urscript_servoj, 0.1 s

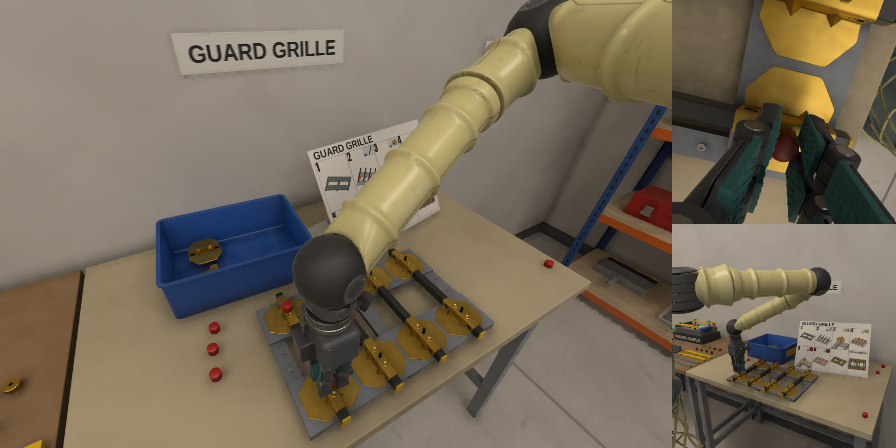R joints 96 69 51 132 68 65 19, 476 -311 69, 0 0 -100, -76 65 0, 16. Torso joints 753. Base. Camera 374 -73 555, 30 -75 -58, -92 -38 1
servoj([1.6673, 1.1986, 0.8982, 2.3125, 1.1811, 1.1262, 0.3272])
rq_move(218)
set_torso([0.753])
set_base([0.000, 0.000, 0.0000])

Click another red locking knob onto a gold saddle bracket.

servoj([1.6644, 1.1982, 0.8961, 2.3102, 1.1772, 1.1228, 0.3271])
rq_move(255)
set_base([0.000, 0.000, 0.0001])
